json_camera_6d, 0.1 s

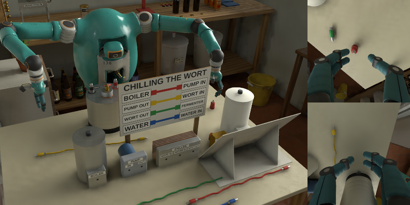R -545 18 1597, -2 84 55, -49 -49 72, 21, tips 0 -20 146, 12 19 147, -12 18 146. L 335 -57 1895, -3 83 55, -95 -19 24, 44, tips 0 31 145, 12 -30 147, -12 -30 147. Base. Camera 1877, 2 -84 -55
{"right": {"position": [-0.545, 0.018, 1.597], "rotation": [-0.874, 0.252, -0.416, -0.486, -0.489, 0.725], "gripper": 0.021, "thumb": [0.000, -0.020, 0.146], "index": [0.012, 0.019, 0.147], "middle": [-0.012, 0.018, 0.146]}, "left": {"position": [0.335, -0.057, 1.895], "rotation": [-0.300, 0.519, -0.800, -0.954, -0.188, 0.235], "gripper": 0.044, "thumb": [0.000, 0.031, 0.145], "index": [0.012, -0.030, 0.147], "middle": [-0.012, -0.030, 0.147]}, "base": [0.000, 0.000, 0.000]}

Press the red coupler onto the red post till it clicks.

{"right": {"position": [-0.545, 0.019, 1.597], "rotation": [-0.874, 0.252, -0.416, -0.486, -0.489, 0.725], "gripper": 0.021, "thumb": [0.000, -0.020, 0.145], "index": [0.012, 0.019, 0.147], "middle": [-0.012, 0.018, 0.146]}, "left": {"position": [0.352, -0.043, 1.911], "rotation": [-0.283, 0.519, -0.807, -0.959, -0.172, 0.226], "gripper": 0.044, "thumb": [0.000, 0.031, 0.145], "index": [0.012, -0.030, 0.147], "middle": [-0.012, -0.030, 0.146]}, "base": [0.000, 0.000, 0.000]}
